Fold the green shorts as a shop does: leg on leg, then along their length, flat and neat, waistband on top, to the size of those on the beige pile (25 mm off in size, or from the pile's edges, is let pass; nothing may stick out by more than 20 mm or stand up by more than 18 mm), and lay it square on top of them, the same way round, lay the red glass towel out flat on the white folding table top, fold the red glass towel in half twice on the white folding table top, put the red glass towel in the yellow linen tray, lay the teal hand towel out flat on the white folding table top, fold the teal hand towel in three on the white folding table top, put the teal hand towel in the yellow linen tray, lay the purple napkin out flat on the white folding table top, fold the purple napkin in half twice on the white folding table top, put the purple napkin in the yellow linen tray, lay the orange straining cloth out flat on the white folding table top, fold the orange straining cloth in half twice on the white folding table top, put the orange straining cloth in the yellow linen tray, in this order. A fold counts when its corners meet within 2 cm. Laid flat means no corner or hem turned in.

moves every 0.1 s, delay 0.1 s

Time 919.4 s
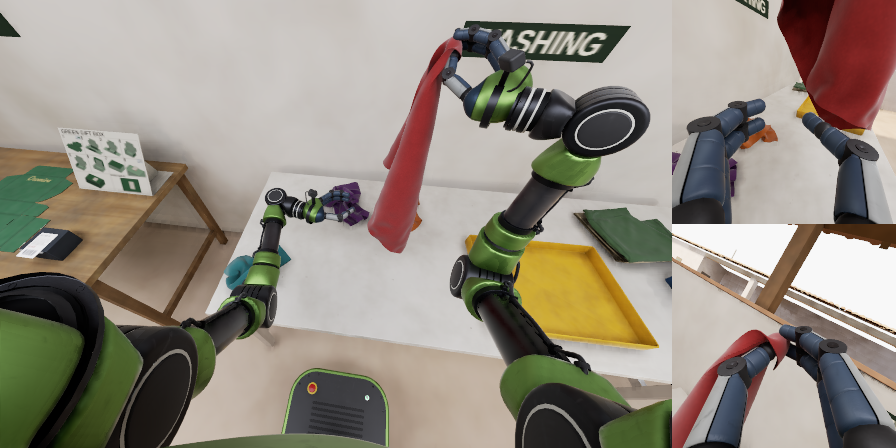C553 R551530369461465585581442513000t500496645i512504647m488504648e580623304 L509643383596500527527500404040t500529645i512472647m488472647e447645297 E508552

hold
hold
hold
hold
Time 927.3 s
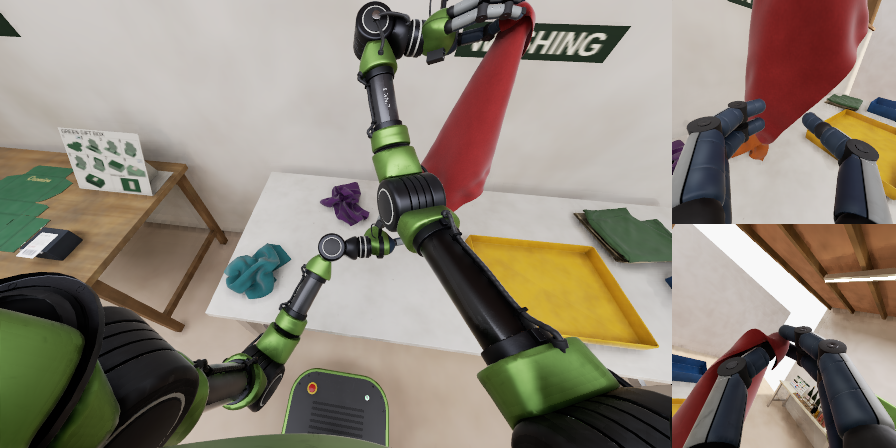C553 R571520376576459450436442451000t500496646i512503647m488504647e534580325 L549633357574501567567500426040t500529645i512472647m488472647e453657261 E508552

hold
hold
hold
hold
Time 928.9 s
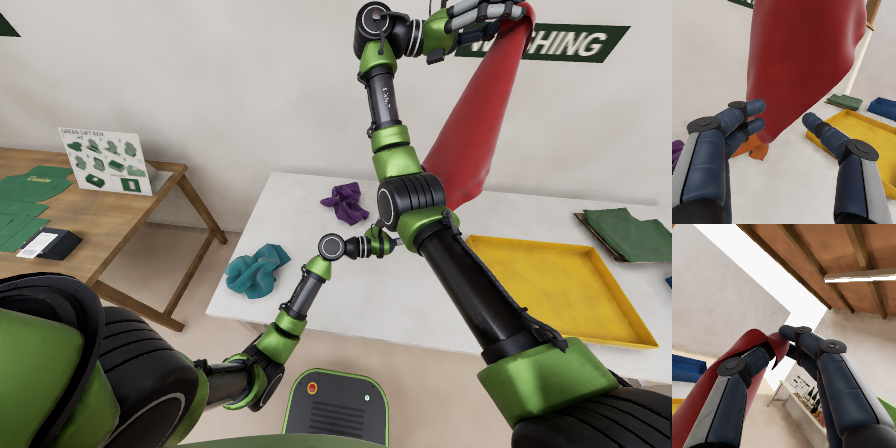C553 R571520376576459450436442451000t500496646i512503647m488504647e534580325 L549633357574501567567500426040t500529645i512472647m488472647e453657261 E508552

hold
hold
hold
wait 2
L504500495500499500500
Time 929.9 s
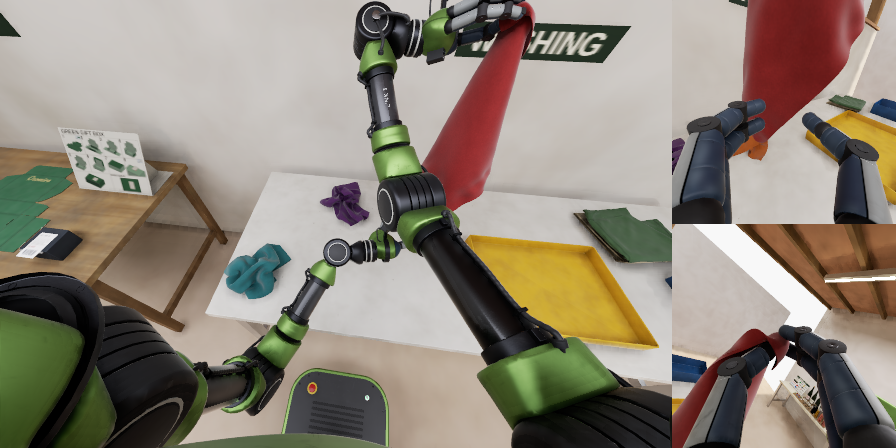C553 R571520376576459450436442451000t500496646i512503647m488504647e534580325 L553634354571500570570501429040t500529645i512472647m488472647e453657260 E508552

L528502482500491499500
L529501486501490499500
L530501490501490499500
L531501493502489499500
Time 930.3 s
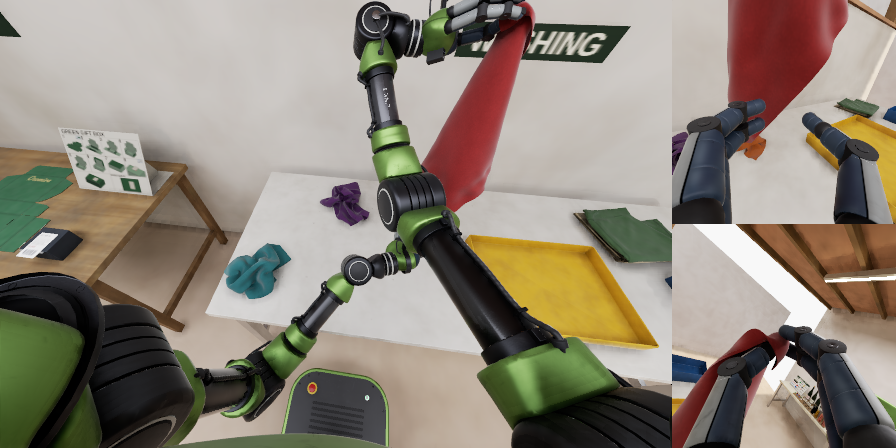C553 R571520376576459450436442451000t500496646i512503647m488504647e534580325 L562635349563500578578501437040t500529645i512472647m488472647e454658258 E508552

L531501496502489499500
L532502499502488499500
L531502502502489498500
L526501503502491498500
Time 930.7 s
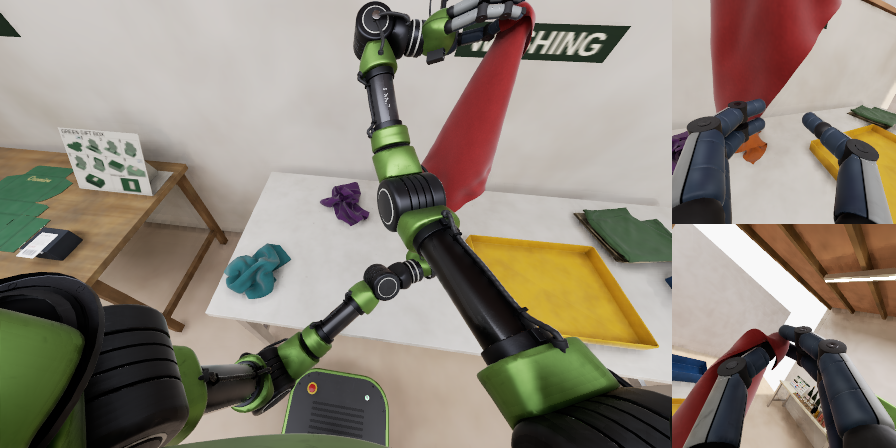C553 R571520376576459450436442451000t500496646i512503647m488504647e534580325 L573636349551497586586501449040t500529645i512472647m488472647e460657260 E508552

L519500502502493499500
L511499501
hold
hold
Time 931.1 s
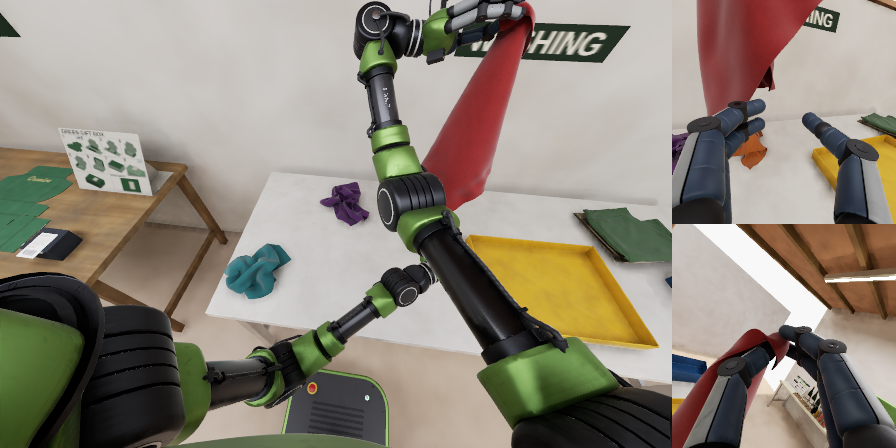C553 R571520376576459450436441451000t500496646i512503647m488504647e533580325 L579636350544495590590500456040t500529645i512472647m488472647e466655263 E508552

hold
hold
hold
hold
hold
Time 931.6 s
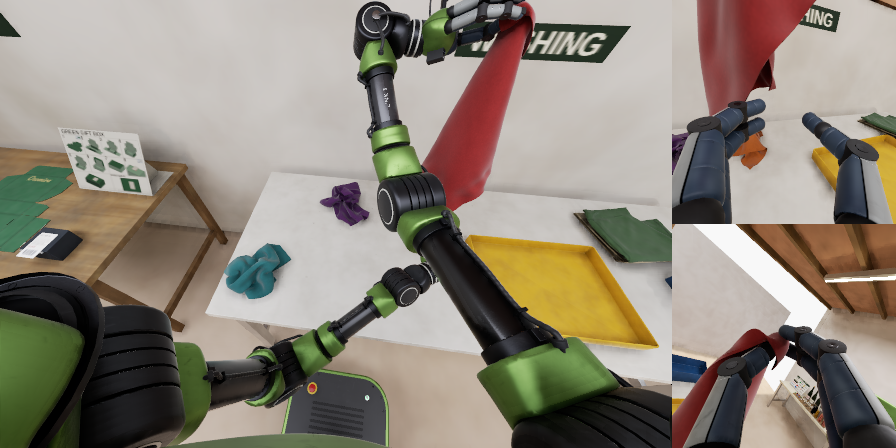C553 R571520376576459450436442451000t500496646i512503647m488504647e534580325 L579636350544495590590500456040t500529645i512472647m488472647e467655263 E508552

hold
hold
L501498501
L502496504500499500500
L503493509
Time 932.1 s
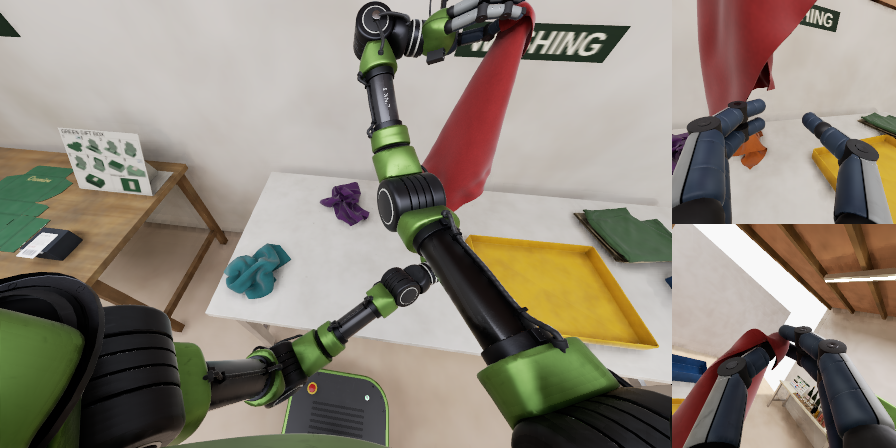C553 R571520376576459450436442451000t500496646i512503647m488504647e534580325 L579636350544495590590500456040t500529645i512472647m488472647e467655263 E508552

L504491512500498499500
L505490513
L505491513500498500500
L505490513
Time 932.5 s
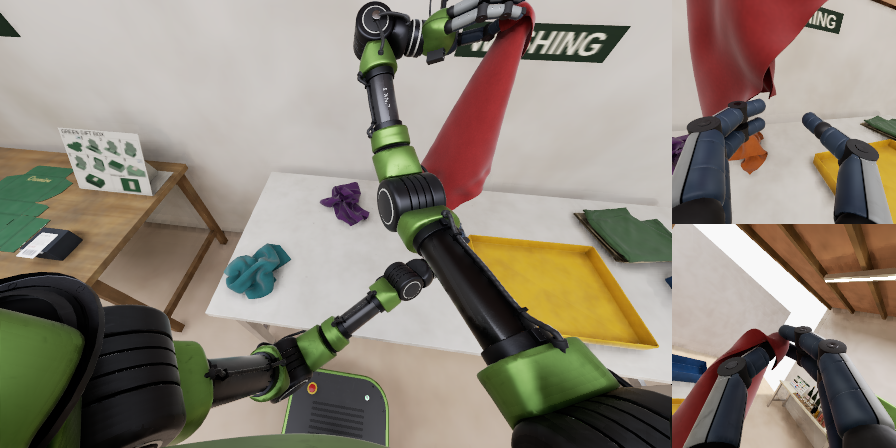C553 R571520376576459450436442451000t500496646i512503647m488504647e534580325 L581633355542495590591500458040t500529645i512472647m488472647e470654265 E508552

L505490513500498500500
L504491511
L503493508
L502496504
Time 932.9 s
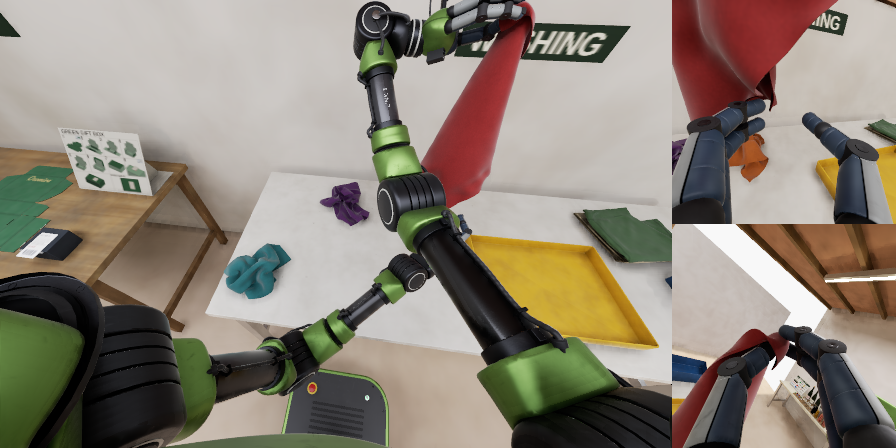C553 R571520376576459450436442451000t500496646i512503647m488504647e533580325 L582630359541495591591500459040t500529645i512472647m488472647e474652268 E508552

L501497501
hold
hold
hold
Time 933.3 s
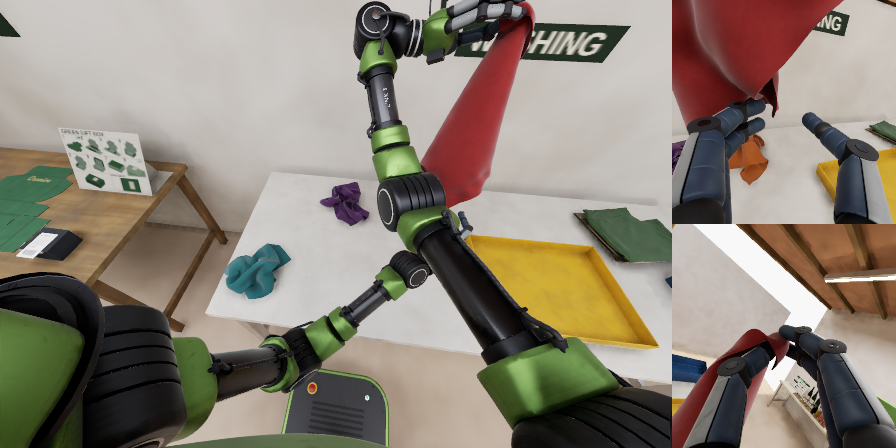C553 R571520376576459450436442451000t500496646i512503647m488504647e533580325 L583629361540495591591500460040t500529645i512472647m488472647e475652269 E508552

hold
hold
hold
hold
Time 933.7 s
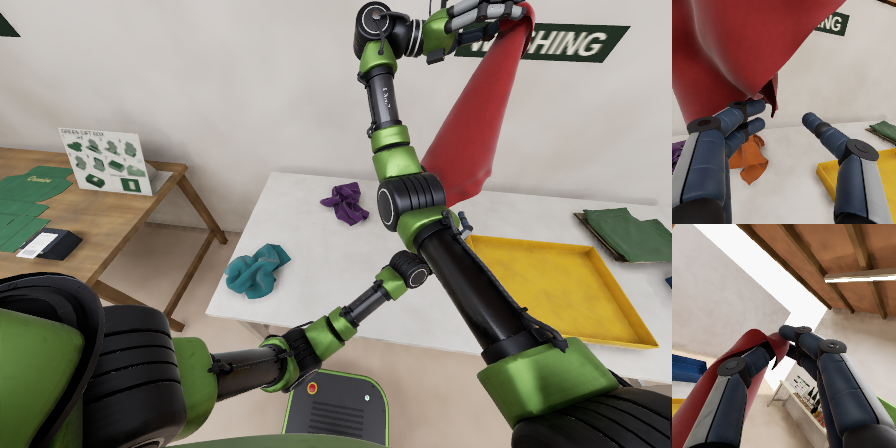C553 R571520376576459450436442451000t500496646i512503647m488504647e533580325 L583629361540495591591500460040t500529645i512472647m488472647e475652269 E508552

hold
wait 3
L500499502
L500498505
L501498509
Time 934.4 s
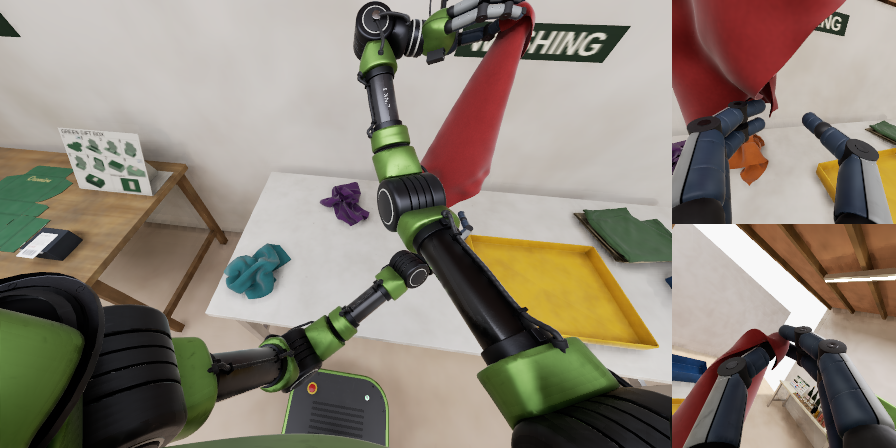C553 R571520376576459450436442451000t500496646i512503647m488504647e533580325 L583629361540495591591500460040t500529645i512472647m488472647e475651269 E508552

L503498512
L504498514
L504497515
L505497514
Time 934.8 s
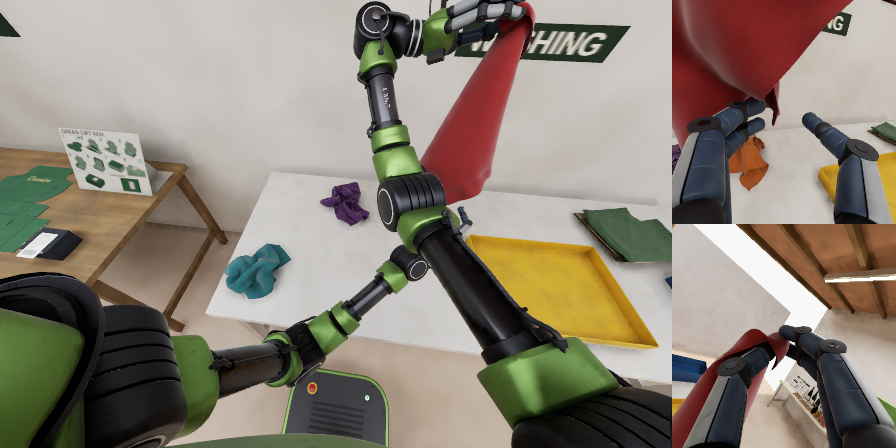C553 R571520376576459450436442451000t500496646i512503647m488504647e533580325 L584629366540495591591500460040t500529645i512472647m488472647e477650272 E508552

L505497513
L505497511
L504498508
hold
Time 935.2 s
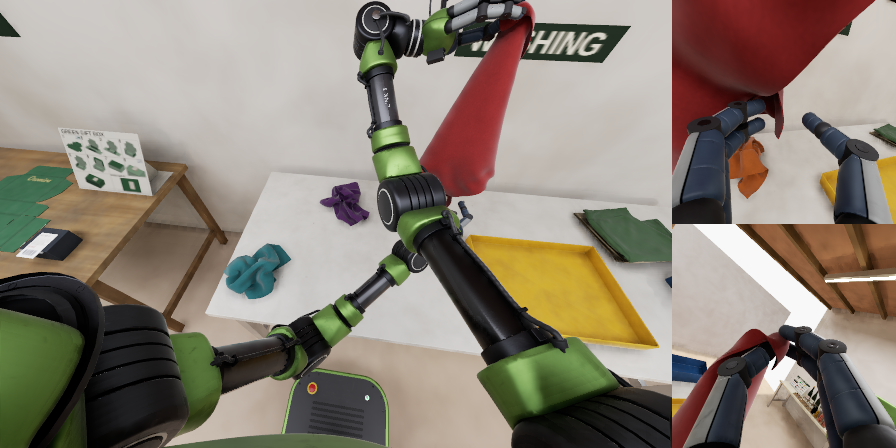C553 R571520376576459450436442451000t500496646i512503647m488504647e533581325 L586628371540495591591500460040t500529645i512472647m488472647e479648275 E508552

L501499501
hold
hold
hold
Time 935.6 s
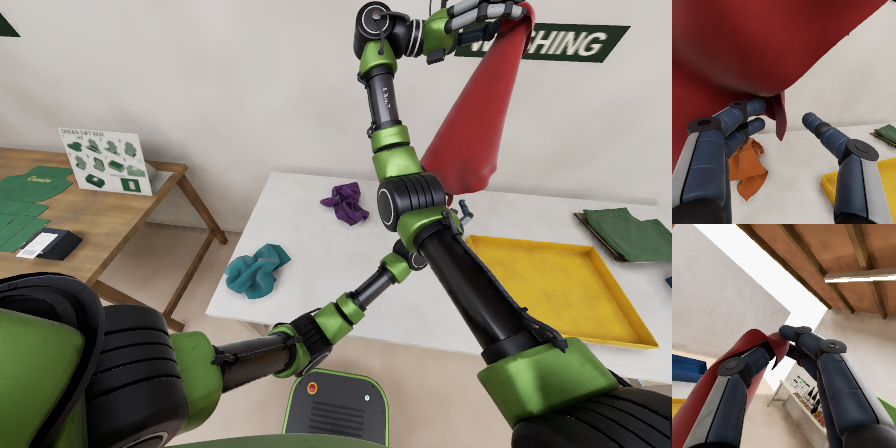C553 R571520376576459450436442451000t500496646i512503647m488504647e533581325 L587628372540495591591500460040t500529645i512472647m488472647e480648276 E508552

hold
hold
hold
hold
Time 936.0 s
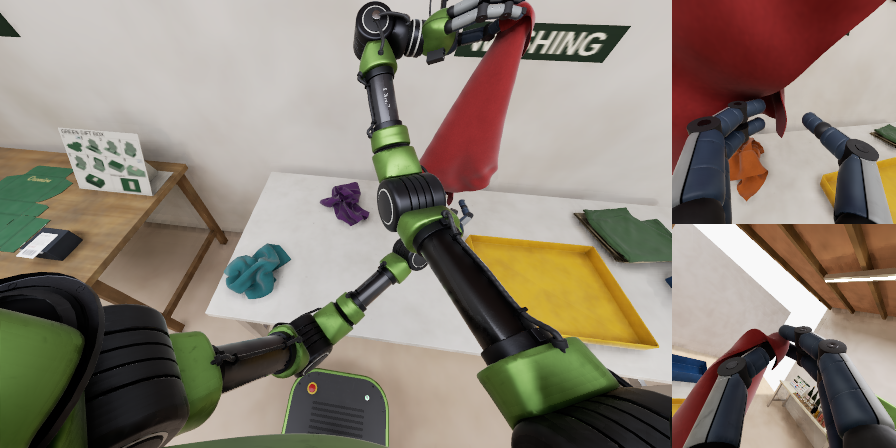C553 R571520376576459450436442451000t500496646i512503647m488504647e533581325 L587628372540495591591500460040t500529645i512472647m488472647e480648276 E508552

hold
hold
hold
hold
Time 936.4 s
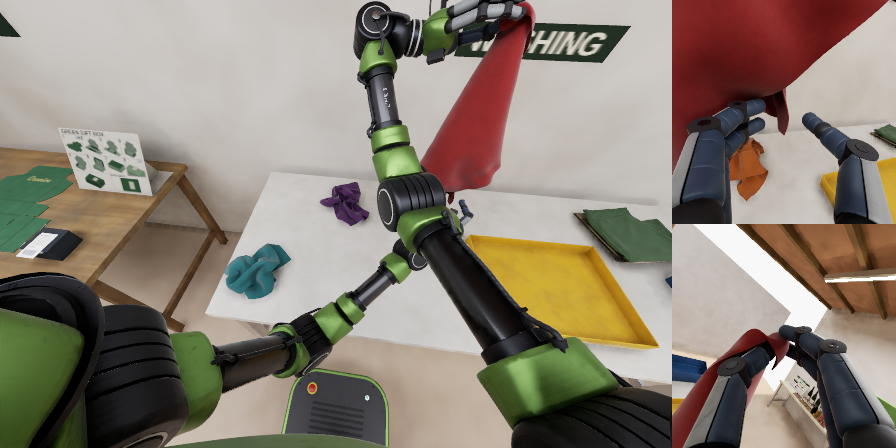C553 R571520376576459450436442451000t500496646i512503647m488504647e533581325 L587628372540495591591500460040t500529645i512472647m488472647e480648276 E508552

hold
hold
hold
hold
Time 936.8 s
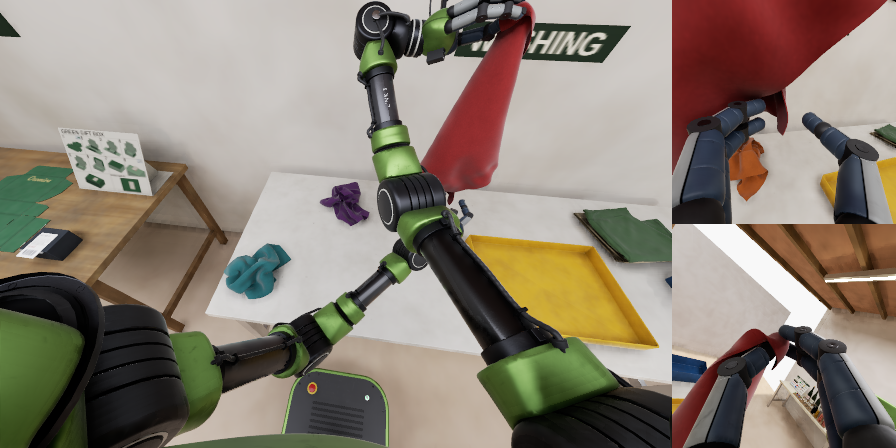C553 R571520376576459450436442451000t500496646i512503647m488504647e533581325 L587628372540495591591500460040t500529645i512472647m488472647e480648276 E508552

hold
hold
hold
hold
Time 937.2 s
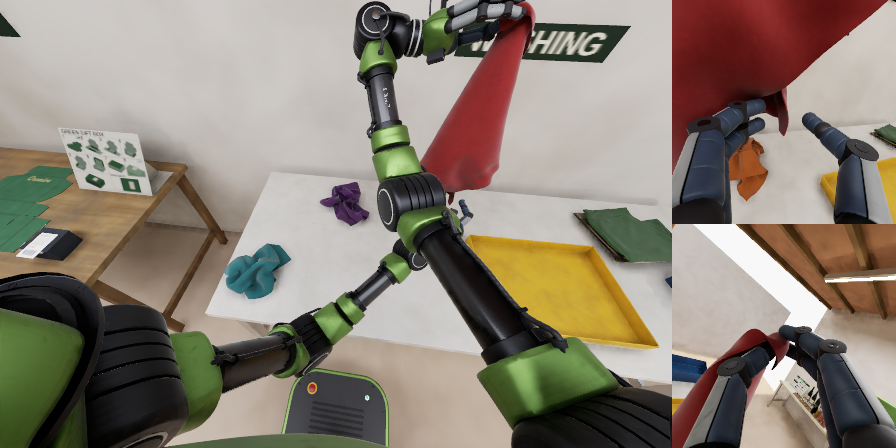C553 R571520376576459450436442451000t500496646i512503647m488504647e533581325 L587628372540495591591500460040t500529645i512472647m488472647e480648276 E508552

hold
hold
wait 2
L500498501t500495500i500505500m500505500
L501498504
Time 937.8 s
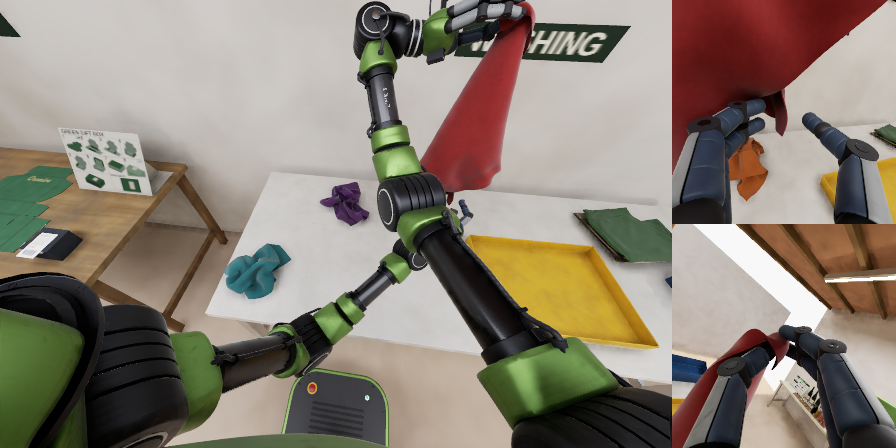C553 R571520376576459450436442451000t500496646i512503647m488504647e533581325 L587628372540495591591500460040t500529645i512472647m488472647e480648276 E508552

Lt500498500i500501500m500501500
Lt500496499i500503499m500503499
L500499499t500499500i500501500m500501500
Lt500495499i500504499m500504499
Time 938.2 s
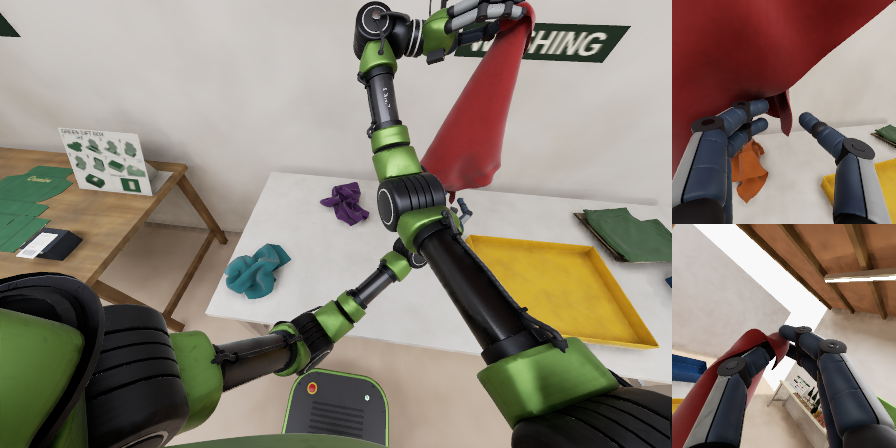C553 R571520376576459450436442451000t500496646i512503647m488504647e533581325 L587628373540495591591500460033t500525645i512475646m488475646e481647277 E508552

Lt500491497i500507498m500507498
Lt500488496i500509498m500510498
Lt500503501i500499501m500499501
hold
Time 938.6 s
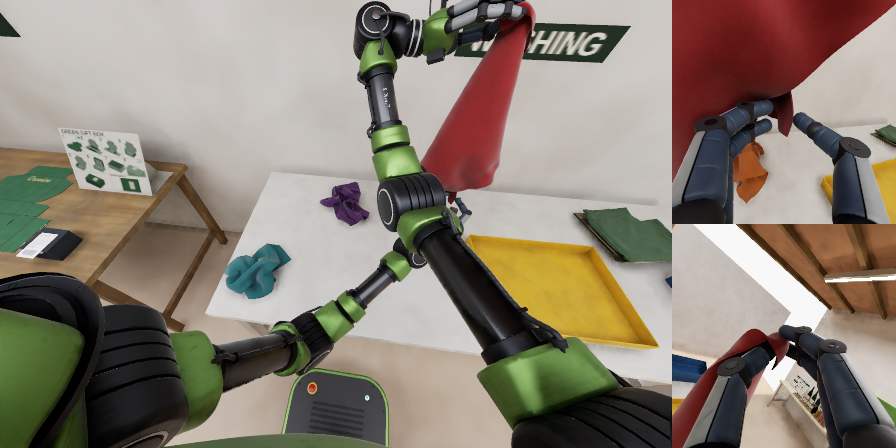C553 R571520376576459450436442451000t500496646i512503647m488504647e533581325 L587628373540495591591500460018t500517643i512481645m488481645e481647277 E508552

Lt500502503i500501502m500501502
Lt500498501
hold
Lt500495500i500505500m500506500
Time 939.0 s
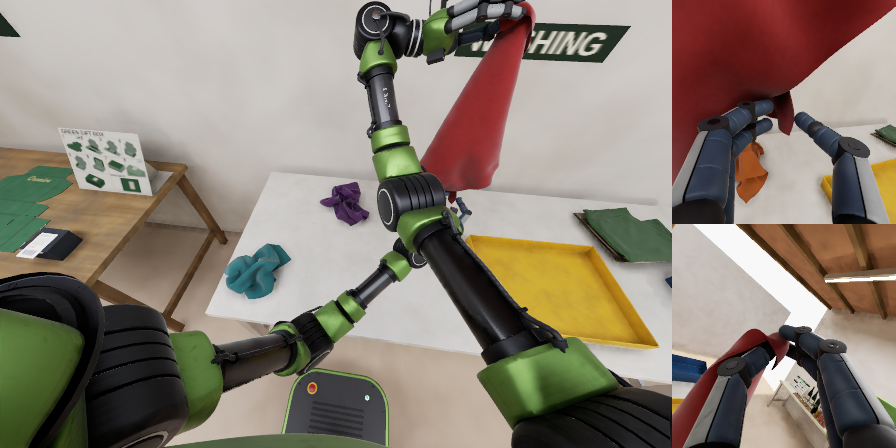C553 R571520376576459450436442451000t500496646i512503647m488504647e533581325 L587628373540495591591500460021t500519645i512481647m488482647e481647277 E508552

Li500505500m500506500
Lt500495500i500505500
Lt500495500i500506500m500506500
Lt500495500i500506500m500506500
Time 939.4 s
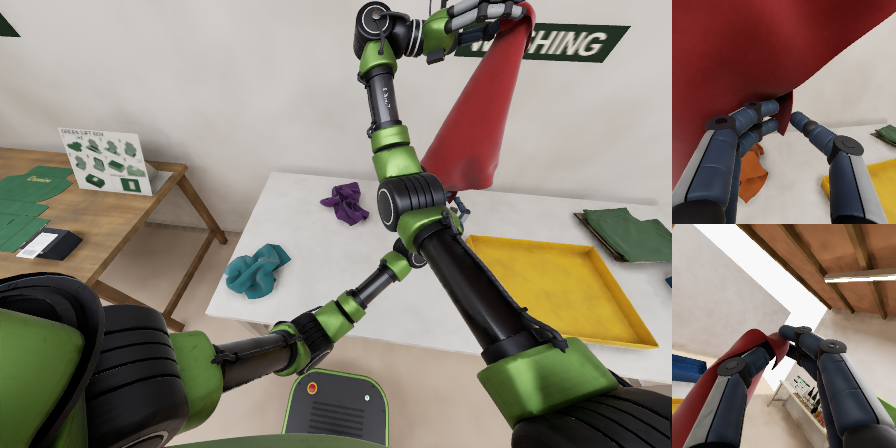C553 R571520376576459450436442451000t500496646i512503647m488504647e533581325 L587628373540495591591500460010t500515645i512487647m488488647e481647277 E508552

Lt500495500i500506500m500506500
Lt500495500i500506500m500506500
Lt500495500i500506500m500506500
Lt500495500i500506499m500506499
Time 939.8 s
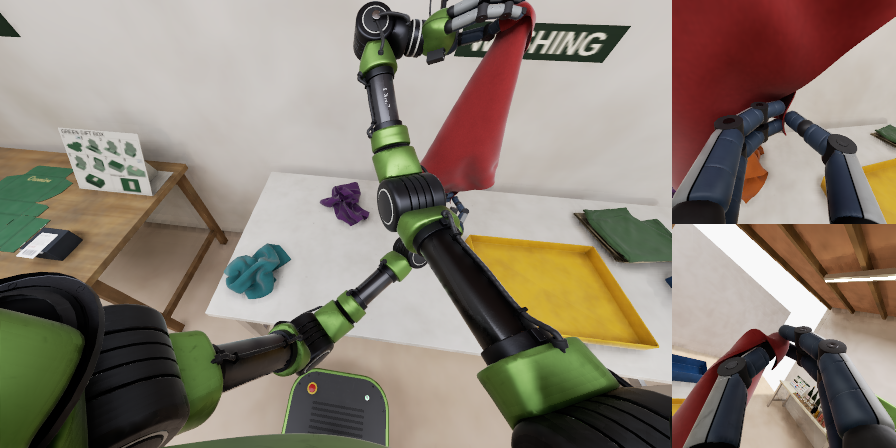C553 R571520376576459450436442451000t500496646i512503647m488504647e533581325 L587628373540495591591500460000t500509645i512493647m488494647e481647277 E508552

Lt500495500i500506499m500505499
Lt500494499
Lt500494497i500506497m500506497
Lt500489494i500510495m500511495
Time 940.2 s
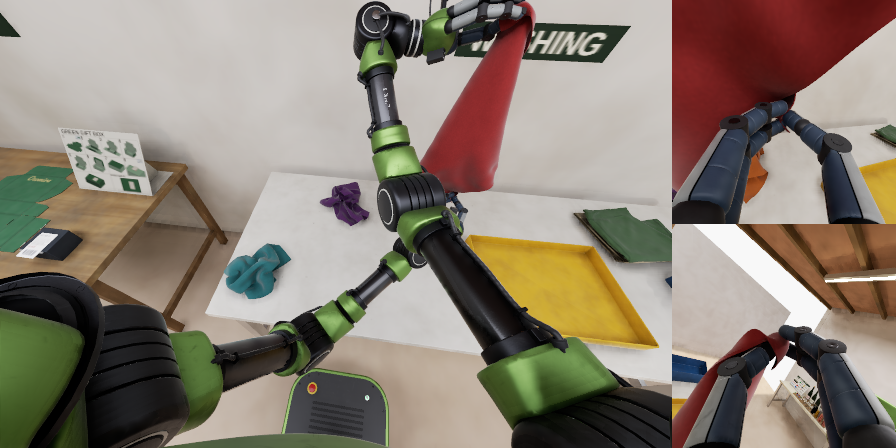C553 R571520376576459450436442451000t500496646i512503647m488504647e533581325 L587628373540495591591500460000t500507647i512495648m488496648e481647277 E508552

Lt500485492i500514494m500514494
Li500513494
hold
hold
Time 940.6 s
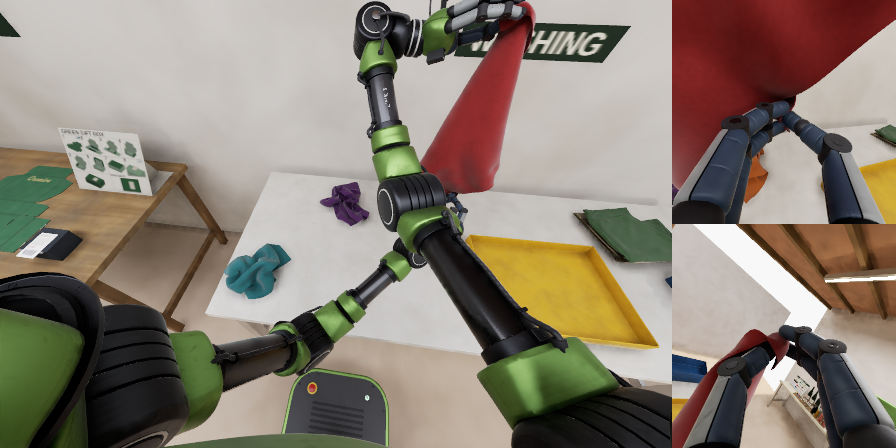C553 R571520376576459450436442451000t500496646i512503647m488504647e533581325 L587628373540495591591500460000t500506646i512497647m488498647e481647277 E508552

hold
hold
hold
hold
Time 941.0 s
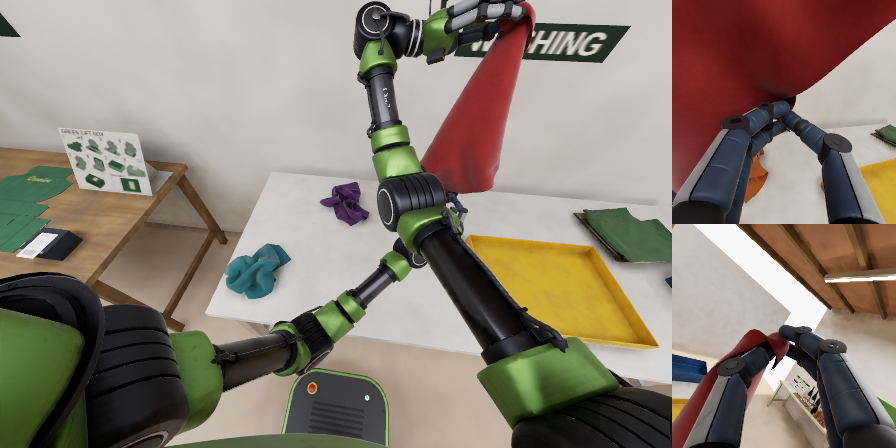C553 R571520376576459450436442451000t500496646i512503647m488504647e533581325 L587628373540495591591500460000t500506646i512497647m488498647e481647277 E508552

hold
hold
hold
hold
